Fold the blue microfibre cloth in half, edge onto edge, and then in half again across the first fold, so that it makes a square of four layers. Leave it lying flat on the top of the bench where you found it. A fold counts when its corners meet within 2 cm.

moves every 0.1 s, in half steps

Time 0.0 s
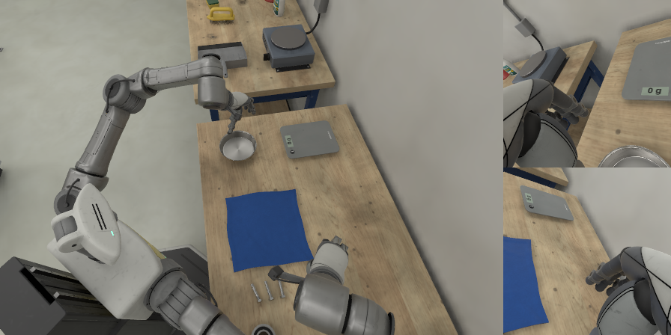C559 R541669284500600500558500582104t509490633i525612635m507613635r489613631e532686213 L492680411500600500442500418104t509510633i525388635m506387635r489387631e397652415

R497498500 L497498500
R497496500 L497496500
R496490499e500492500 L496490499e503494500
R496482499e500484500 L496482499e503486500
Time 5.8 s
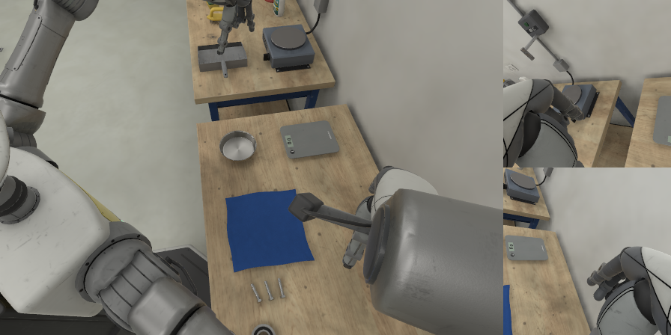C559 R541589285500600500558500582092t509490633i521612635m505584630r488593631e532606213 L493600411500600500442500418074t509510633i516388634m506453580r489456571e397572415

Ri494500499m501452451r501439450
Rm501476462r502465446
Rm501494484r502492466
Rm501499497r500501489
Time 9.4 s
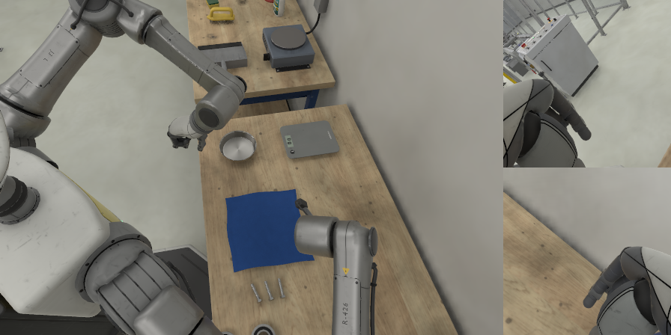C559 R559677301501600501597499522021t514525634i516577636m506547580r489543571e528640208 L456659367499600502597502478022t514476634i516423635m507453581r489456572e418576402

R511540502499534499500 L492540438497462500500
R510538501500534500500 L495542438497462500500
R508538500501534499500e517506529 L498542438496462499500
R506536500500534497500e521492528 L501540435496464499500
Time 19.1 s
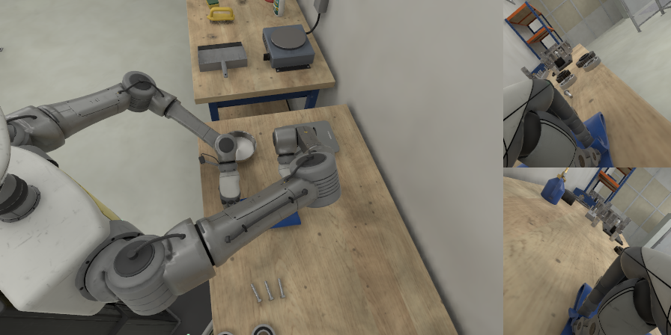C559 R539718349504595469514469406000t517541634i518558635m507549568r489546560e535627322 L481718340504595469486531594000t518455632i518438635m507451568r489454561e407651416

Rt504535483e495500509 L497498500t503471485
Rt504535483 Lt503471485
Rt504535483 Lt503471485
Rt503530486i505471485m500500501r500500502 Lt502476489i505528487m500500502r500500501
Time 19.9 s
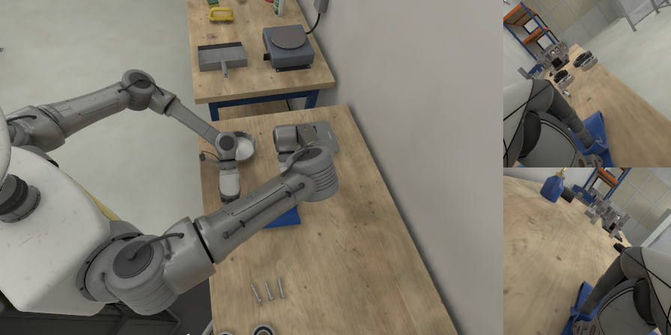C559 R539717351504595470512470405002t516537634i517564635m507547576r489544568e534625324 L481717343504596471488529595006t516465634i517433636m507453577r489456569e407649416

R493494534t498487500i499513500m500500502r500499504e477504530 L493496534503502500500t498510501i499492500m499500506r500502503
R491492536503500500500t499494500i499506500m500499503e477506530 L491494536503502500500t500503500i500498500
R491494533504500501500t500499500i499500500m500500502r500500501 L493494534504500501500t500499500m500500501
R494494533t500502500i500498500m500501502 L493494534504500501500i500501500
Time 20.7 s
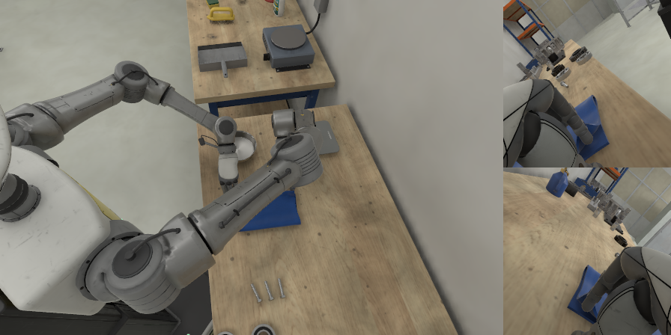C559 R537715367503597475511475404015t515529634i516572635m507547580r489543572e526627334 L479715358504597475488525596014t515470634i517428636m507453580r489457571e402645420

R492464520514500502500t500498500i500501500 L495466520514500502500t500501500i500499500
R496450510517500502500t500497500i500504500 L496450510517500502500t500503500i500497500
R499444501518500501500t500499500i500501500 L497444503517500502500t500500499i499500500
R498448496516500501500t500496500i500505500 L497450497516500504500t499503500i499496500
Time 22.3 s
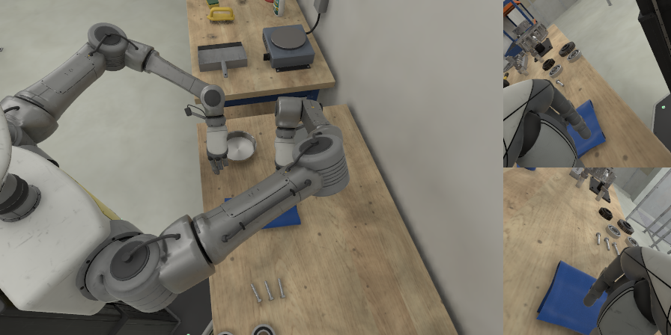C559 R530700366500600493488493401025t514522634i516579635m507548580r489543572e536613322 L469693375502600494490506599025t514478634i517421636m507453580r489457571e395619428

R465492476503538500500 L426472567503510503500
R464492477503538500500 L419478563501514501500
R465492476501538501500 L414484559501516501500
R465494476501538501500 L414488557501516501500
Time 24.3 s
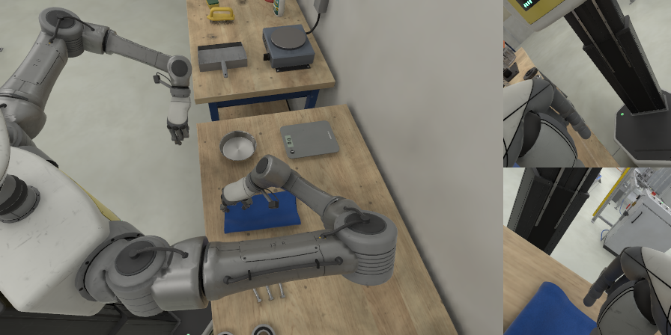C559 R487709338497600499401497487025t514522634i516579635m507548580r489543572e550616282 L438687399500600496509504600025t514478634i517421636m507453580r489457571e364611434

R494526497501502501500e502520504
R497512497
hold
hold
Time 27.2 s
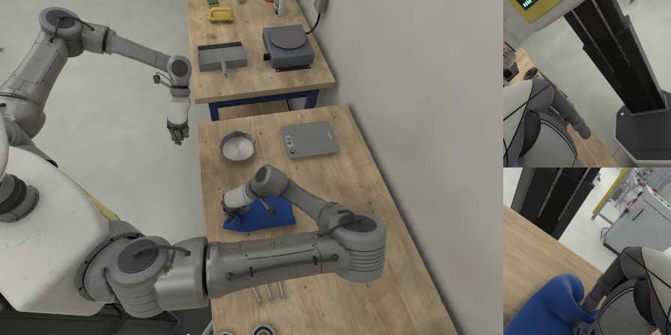C559 R487720337497600500401497488000t517539631i519558633m507548573r489544565e550624284 L437687399500600496509504600025t514478634i517421636m507453580r489457571e364611434

Rt502526490m500500497r500501497
Rt502526490m500500497r500501497
R500506497t503529488i505473486m500500497r500501498
Rt503529487m500501498r500501498
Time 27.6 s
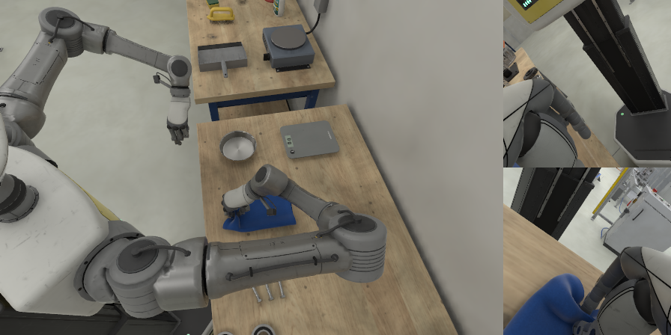C559 R487719337497600500401497488000t517539632i518558633m507548569r489545561e550624284 L437687399500600496509504600025t514478634i517421636m507453580r489457571e364611434

Rt503529487i505472485m500501498r500502499
Rt503530487i505471485
Rt503530487
Rt503531486i505471484
R499498499t503532486i505470484
R504490498t503532486
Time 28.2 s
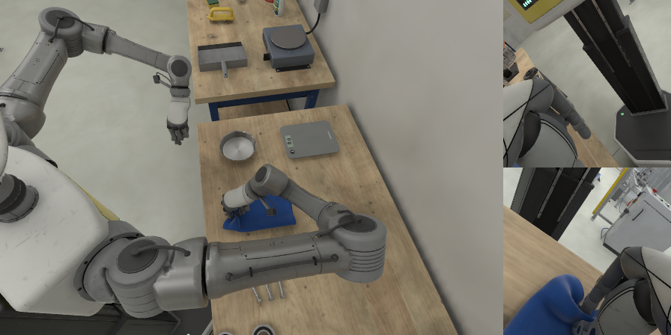C559 R486719337497600500401497488000t517539633i519558634m507549567r489547560e550623284 L437687399500600496509504600025t514478634i517421636m507453580r489457571e364611434

R511480500t504532485
R521462501t504533485i506468483
R531448502499502504500t504533484i506468482
R545450504499502510500t504534484
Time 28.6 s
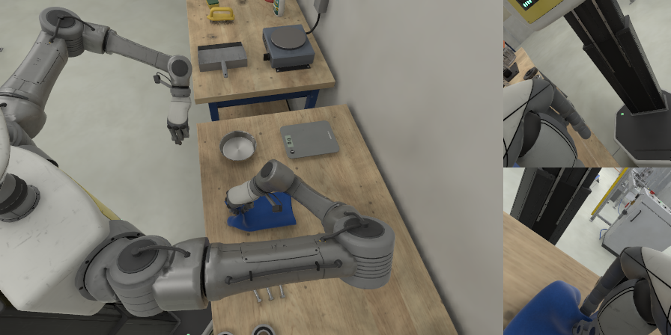C559 R491712338495600500401495488000t517538633i518557635m507549567r489547560e550619280 L438687399500600496509504600025t514478634i517421636m507453580r489457571e364611434

R561460505498500514500t504535484i506468482
R571472506496500519500t504535484
R574482509496500521500t504535484
R572500508498500523500t504535484i506467481
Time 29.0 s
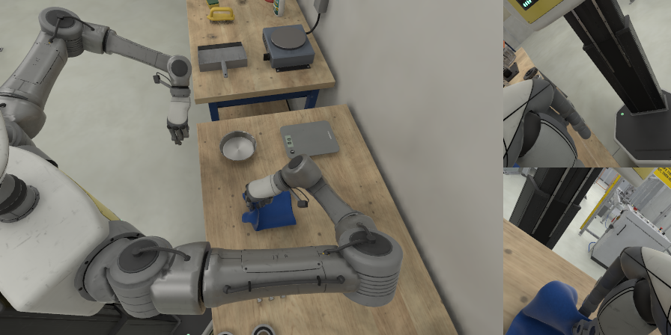C559 R505705339482598498402482488000t517539633i518557635m507549567r489547560e551619274 L438687399500600496509504600025t514478634i517421636m507453580r489457571e364611434

R572516508497500524500t504535484
R567526505496500519500t504535484
R557530507498500514500t504535484
R543528504t504535483
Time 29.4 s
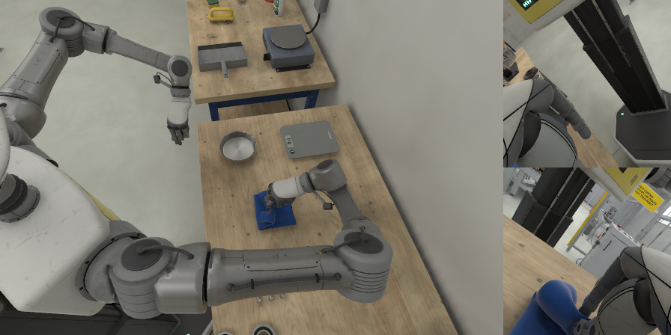C559 R519710341467594496406467489000t517539634i518558635m507549567r489547560e550628277 L438687399500600496509504600025t514478634i517421636m507453580r489457571e364611434

R531524502t504535483i506465480
R516514501t504535483
R506504500t504535483
Rt504535483
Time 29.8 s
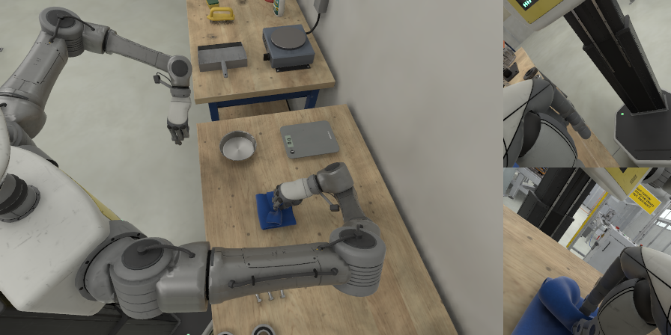C559 R524713341466594496407466489000t517539634i519558635m507549567r489547560e550631279 L438687399500600496509504600025t514478634i517421636m507453580r489457571e364611434

Rt504536483
Rt504536483
R503502500t504536483
R508506500t504536483
R507506501t503530486i505470484m500500502r500499501
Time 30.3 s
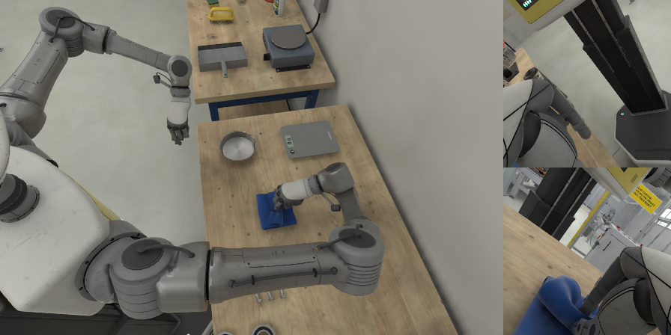C559 R525714341466594496407466489000t517539634i519558636m507549567r489547560e550631279 L438687399500600496509504600025t514478634i517421636m507453580r489457571e364611434

Rt501514495i501488494m500499505r500498505
Rt499498499i498505499m499498510r500497510
R499498499500500500500t499494500i498509500m500499506
Rt499494501i499509500r500499505
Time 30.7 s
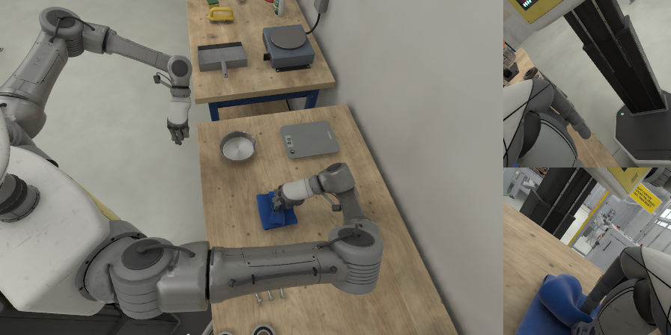C559 R526714341466594496407466489002t516536633i517563635m507547576r489544569e550632280 L438687399500600496509504600025t514478634i517421636m507453580r489457571e364611434

Rt499495501i499507500m500500502r500500502
Rt500499500i500502500
Rt500499500i500501500m499500502
R506496500t500498500i500502500m500500502
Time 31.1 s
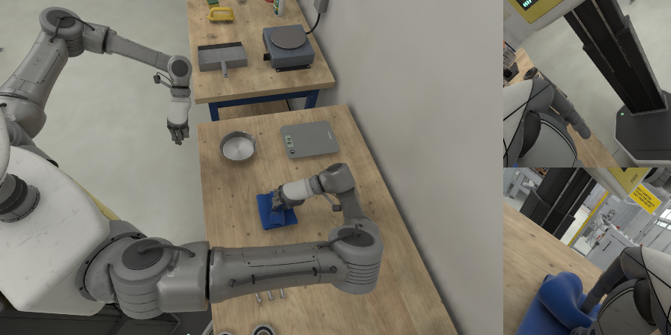C559 R526715341466594496407466489009t516533634i517569635m507547578r489544571e550632280 L438687399500600496509504600025t514478634i517421636m507453580r489457571e364611434

R520494502m500500502
R530494503
R534494505t500499500
R537494504
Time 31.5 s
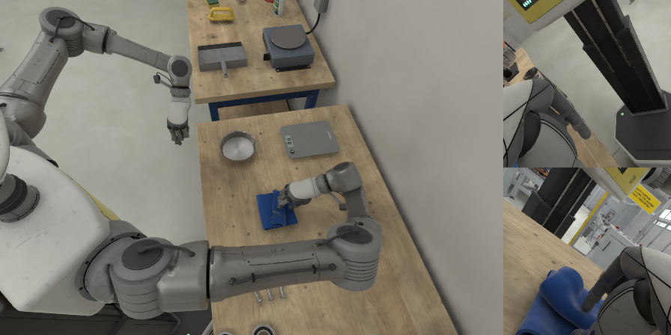C559 R532714342466594496407466489012t515531634i517571635m507547580r489544571e549632282 L438687399500600496509504600025t514478634i517421636m507453580r489457571e364611434

R538494503
R540494504
R541494506t500499500i500501500
R537480504t499495500i499505500
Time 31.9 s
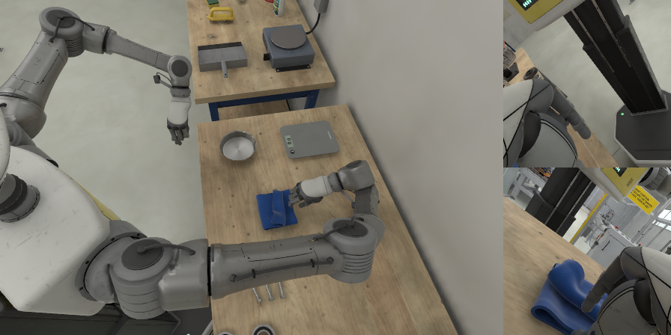C559 R542713343466594496407466489012t515530634i517571635m507547580r489544571e549634286 L438687399500600496509504600025t514478634i517421636m507453580r489457571e364611434

R530462506500498497500t499493500i500508500
R522446515501492493500t499494500e498472528
R511440527502482489500i500503500e496464543
R500444535505474486500e493462551
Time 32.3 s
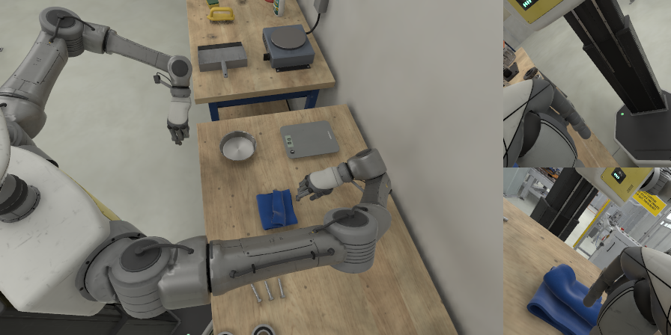C559 R548703347470595496406470482023t514523634i517578635m507547580r489544571e548628290 L438687399500600496509504600025t514478634i517421636m507453580r489457571e364611434

R491452541505470483500
R489456541505470483500
R489460539505472483500
R488464533504474484500
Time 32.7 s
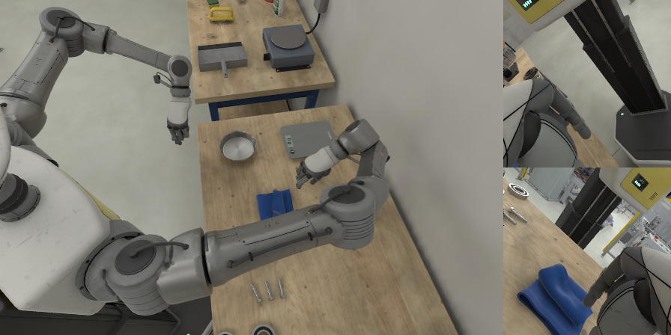C559 R547694356483598495410483461023t514523634i516578635m507547580r489544571e547620299 L438687399500600496509504600025t514478634i517421636m507453580r489457571e364611434

R490468529504478487500
R492474523504482490500
R493482516503486491500
R495488509501492496500
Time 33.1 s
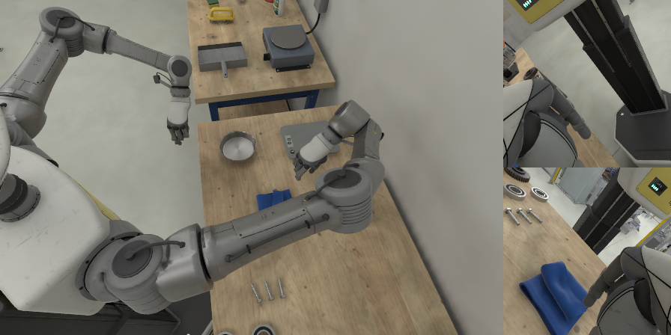C559 R546689361492600495415491448023t514523634i516578635m507547580r489544571e545615304 L438687399500600496509504600025t514478634i517421636m507453580r489457571e364611434

hold
hold
hold
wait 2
R498498496
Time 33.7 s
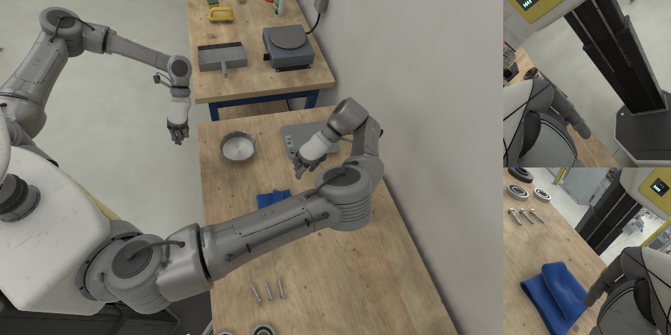C559 R546688361492600495415491447023t514523634i516578635m507547580r489544571e544614305 L438687399500600496509504600025t514478634i517421636m507453580r489457571e364611434

hold
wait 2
Ri500501500
Rt499495501i500507502m499500507r500499502
Rt497484502i502515502m499506527r500499519
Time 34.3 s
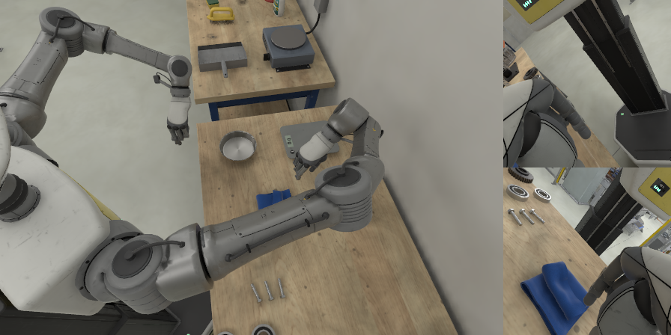C559 R546688361492600495415491447029t513520635i517584637m506547585r489543573e545614304 L438687399500600496509504600025t514478634i517421636m507453580r489457571e364611434

Rt496475500i506525500m498533547r498516546
Rt496474497i505522499m498558544r498551555
Ri506513499m501550524r499563536
Ri503508498m502531505r502546511
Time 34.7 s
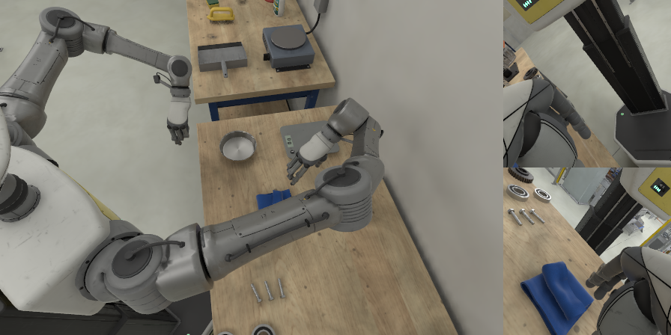C559 R546688361492600495415491447098t509491633i524609636m505603636r487597633e545614304 L438687399500600496509504600025t514478634i517421636m507453580r489457571e364611434

Ri502504499m502514500r502523499
Rt500499500r501511498
Rr500506499
R490502490500504497500
